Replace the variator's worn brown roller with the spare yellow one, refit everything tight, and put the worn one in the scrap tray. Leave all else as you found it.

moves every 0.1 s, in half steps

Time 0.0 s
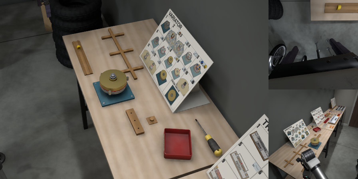C546 R389737621500600500556500417110e303705622

hold
R500496500
R500482500e500482500
R500466500e500466500
R500452500e500454500
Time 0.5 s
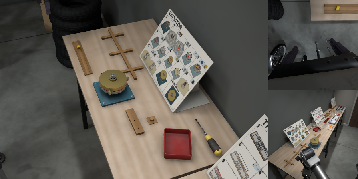C546 R389731621500600500556500417110e303701622

R500446500e502452499
R500454500e500456500
R500458500e500458500
R500460500e500458500
R500458500e500458500
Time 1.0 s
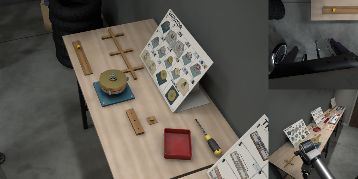C546 R389719621500600500556500417110e303689622

R500462500e498460501
R500472500e498466501
hold
hold
hold
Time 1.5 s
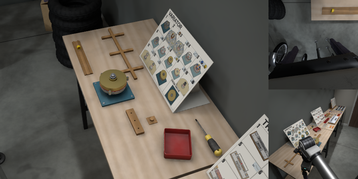C546 R389715621500600500556500417110e303683622

hold
hold
hold
B501498499
B502494498
B504490498
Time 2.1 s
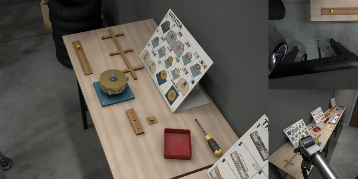C546 R391714619500600500555500417110e304683621

B505487497
B506483495
B508479494
B509476494
B510473493
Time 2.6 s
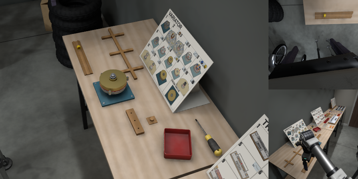C546 R400714612500600500554500416110e314683615

B511470492
B513467491
B514464490
B514462489
B515460489
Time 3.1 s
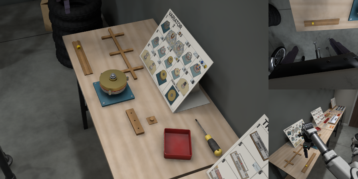C546 R422714594500600500551500414110e333683602

B516458489
B516457488
B516456488
B517455488
B517454488
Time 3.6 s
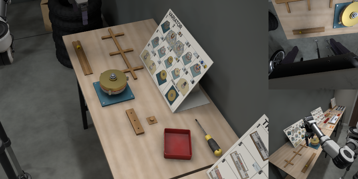C546 R446714573500600500547500412110e357683585

B517454487
B517454487
B517454488
B517455488
B517457488
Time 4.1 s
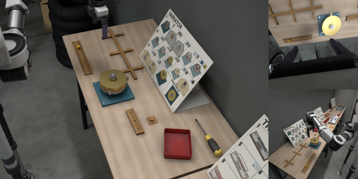C546 R470714550500600500543500410110e382683566

B516458488
B515460489
B514462490
B513464490
B513466491
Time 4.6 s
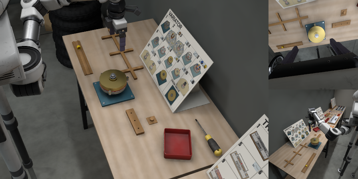C546 R489714529500600500539500408110e403683548

B512469492
B510472493
B509476493
B508479494
B507483495
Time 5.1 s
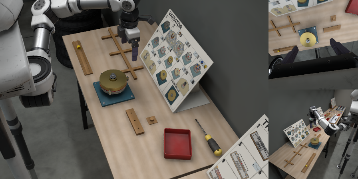C546 R501714515500600500537500407110e416683536

B505486496
B504490497
B502494499
hold
hold
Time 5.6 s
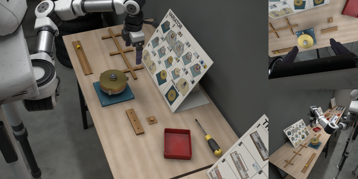C546 R504714511500600500536500407110e420683532

hold
hold
hold
R493508504500500500460e483488496
R484520512500500500460e469480492
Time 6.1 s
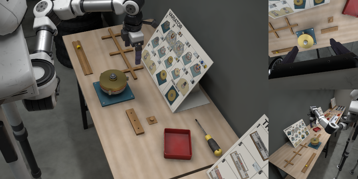C546 R503716512500600500536500407110e419682531

R470540518500500500460e456500495
R460560524
R447574530
R439580534500500500460
R441574530500500500460
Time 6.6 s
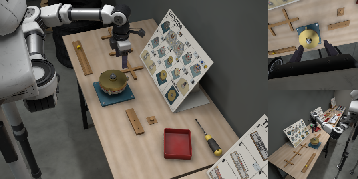C546 R491733520500600500536500407063e404689531

R450564525500500500464
R460552518
R471542515
R484530509
R492520507
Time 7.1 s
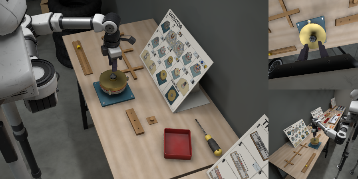C546 R483745523500600500536500407034e393698529

R500510503
hold
R500500500
hold
R500502500
R500516500
R499532498
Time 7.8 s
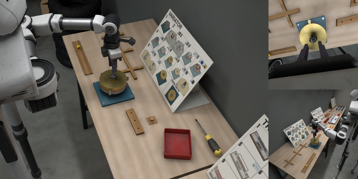C546 R482747524500600500536500407034e393699529

R499544498
R502548499
R503538500
R503524500
hold
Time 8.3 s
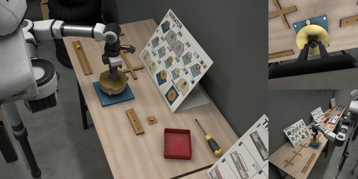C546 R483757524500600500536500407034e393704529

hold
R498500501
hold
hold
hold
R500500500501502502466
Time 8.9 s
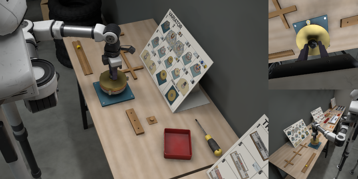C546 R483757524500600500536500407034e392704529

hold
R500500500500500500500
hold
hold
hold
R500500497500474500500
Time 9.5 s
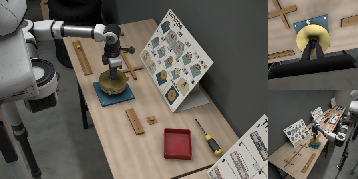C546 R483757524499600501536501407018e393704529

R500498497500430500500
R502498499500396500500
R502500499500384500500
R502500499500382500500
R502500499500382500500
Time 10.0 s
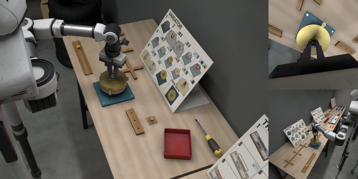C546 R482757524499600500594501466018e393701529

R502500499500382500500
R502500499500382500500
R502502499500384500500e500498500
R502502499500384500500
R502502499500382500500
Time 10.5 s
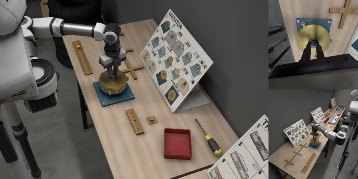C546 R482757524499600499576501565018e392699529

R502502499500382500500
R502502499500382500500
R502502499500382500500
R502502499500382500500
R503502500500382500500e502490499
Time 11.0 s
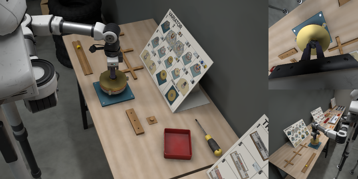C546 R482757524500600499489501599018e392695528

R503502500500384500500
R503502500500384500500
R501502502500384500500
R501502502500384500500e502486499
R501500502500384500500
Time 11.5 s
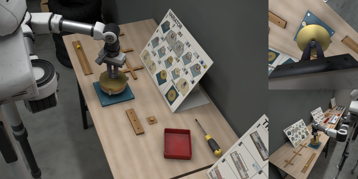C546 R482757524501600500404501529018e392691527

R501500502500384500500
R501500502500384500500
R501500502500384500500e506484498
R501500502500384500500
R498500501500384500500
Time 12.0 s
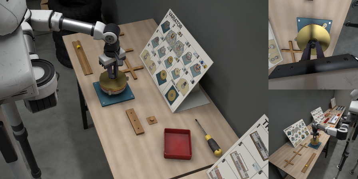C546 R482757524501600501428501430018e392686527

R498502501500408500500
R498502501500454500500
hold
R498502501500498500500
hold
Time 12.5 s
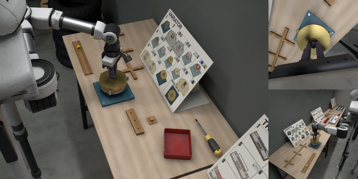C546 R482757524501600501463501407018e393684526

hold
R498502501500502500514
hold
hold
hold
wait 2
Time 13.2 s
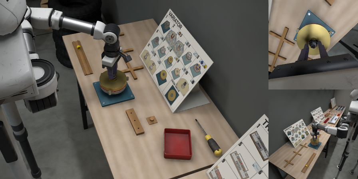C546 R482757524501600501463501407032e393684526

R502498499500526500500
R500498500500572500500
R500500500500606500500e495522504
R500500500500618500500
R503500500501620502500
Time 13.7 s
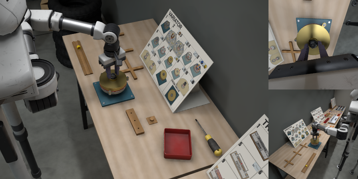C546 R482757524501600500413501450032e392687527

R503500500501618502500e500522506
R502502499500618500500
R500502500500618500500
R500500500500620500500
R500500500500620500500
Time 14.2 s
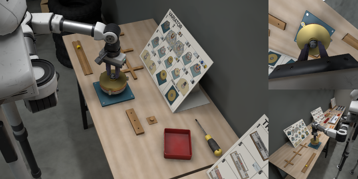C546 R482757524501600500416501554032e392692528

R501500502500618500500
R500500503500618500500e500522503
R498500501500620500500
R500500500500620500500
R499500498500618500500
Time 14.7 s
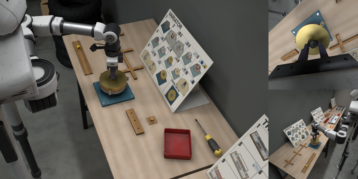C546 R482757525500600499509501600032e392697528

R499500498500618500500
R499500498500620500500
R500500500500620500500
R500500500500618500500
R500500500500618500500e504516502
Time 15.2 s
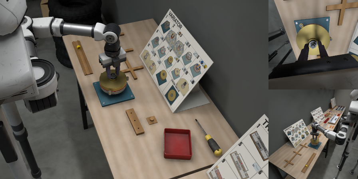C546 R482757524500600500592501539032e392699529

R500500500500620500500
R502500499500620500500
R500500500501618502500
R500500500501618502500
R500500500500594500500
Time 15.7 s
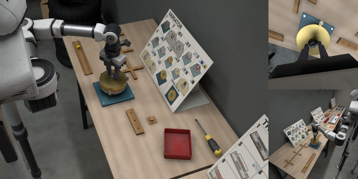C546 R483757524499600501577501436032e393702529

R500500500500548500500
hold
hold
R500500500500498500468
hold
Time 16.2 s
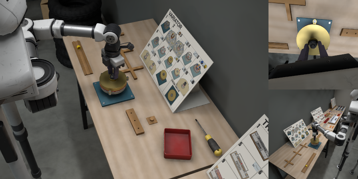C546 R483757524499600501562501421032e393702529

hold
hold
hold
hold
R502500499500492500500
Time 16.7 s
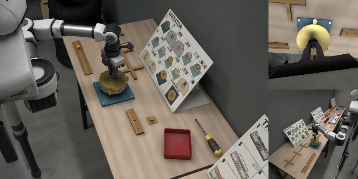C546 R482757524499600501562501422018e392702529

R502500499500452500500
R502500499499408498500e500504500
R502500499499386498500
R502500499500382500500
R502500499500380500500
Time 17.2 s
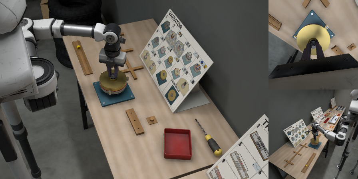C546 R482757524499600500599501487018e392702529

R502500499500380500500
R502500499500380500500
R502500499500380500500
R503500500500380500500
R503500500500380500500
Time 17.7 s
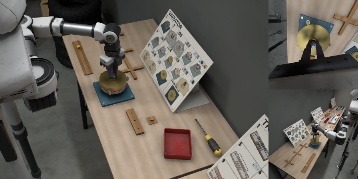C546 R482757524499600499557501582018e392698529

R503500500500380500500
R503500500500380500500
R503500500500382500500
R501500502500382500500e500488497
R501500502500380500500
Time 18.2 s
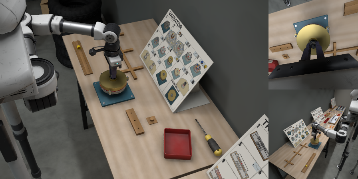C546 R482757524500600499454501589018e392694528

R503500503500380500500
R503500503500380500500e504486499
R503500503501380502500
R503500503501380502500
R503500503502380499500
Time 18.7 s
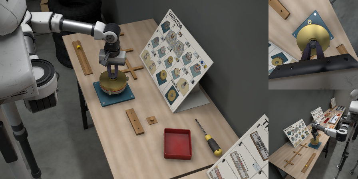C546 R482757524500600500400500500018e392690527

R501500502502380499500e502482496
R501500502501380502500
R501500502500380500500
R501500502500388500500
R501500502500430500500
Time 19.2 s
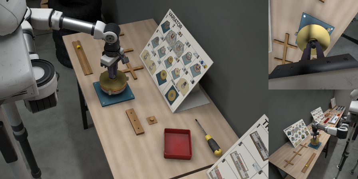C546 R482757524500600500453500412018e393684526

R501500502500474500500
hold
hold
R501500502500500500515
R501500502500500500514
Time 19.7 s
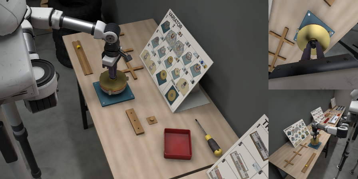C546 R482757524500600500464500407021e393683526

hold
hold
R499500498500508500500
R500500500500550500500e495516504
R500500500500594500500
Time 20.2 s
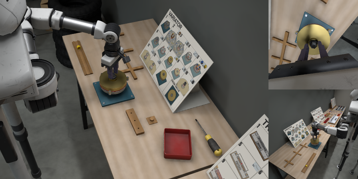C546 R483757524501600500442500418032e393685526

R500500500500614500500
R500500500500618500500
R500500500502618499500
R500500500502620499500e497524503
R500500500500620500500
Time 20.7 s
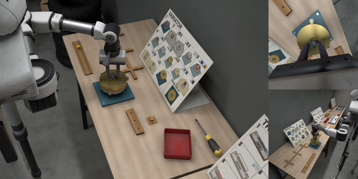C546 R482757524501600500401501513032e392690527

R500500500500618500500
R500500500500618500500
R500500500500620500500
R500500500500620500500
R500500500500618500500e500520503
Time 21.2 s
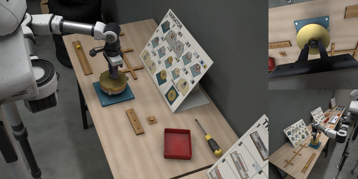C546 R482756524500600499466501594032e392694528

R500500500500618500500
R500500500500620500500
R500500500500620500500
R500500500500618500500
R500500500500618500500
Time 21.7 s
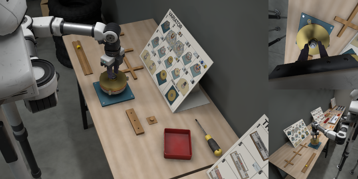C546 R483756524500600499567501574032e392698529

R500500500500620500500
R500500500500620500500
R500500500500618500500e501516502
R500500500500618500500
R500500500500620500500
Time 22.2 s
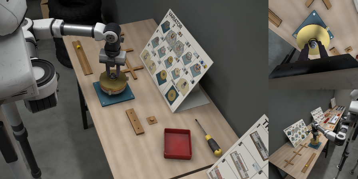C546 R483756524499600500597501474032e392702529

R500500500500620500500
R500502500500610500500
R500502500500570500500
hold
R500500500500504500500
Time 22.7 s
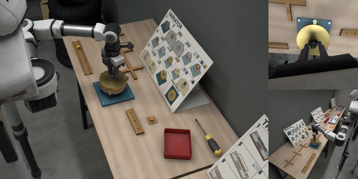C546 R483757524500600500562500422032e392703529

hold
hold
R500500500500500500468
hold
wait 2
R500500500
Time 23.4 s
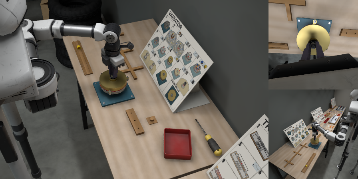C546 R483757524500600500562500421018e392703529

hold
R500500500500492500500
R500498500500450500500
R500498500500408500500
R500498500500386500500e500496500
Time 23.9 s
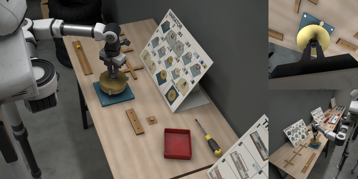C546 R483757524500600500590500456018e392702529

R500498500500382500500
R502498499500380500500
R502496499500380500500
R502496499500382500500
R502498499500382500500
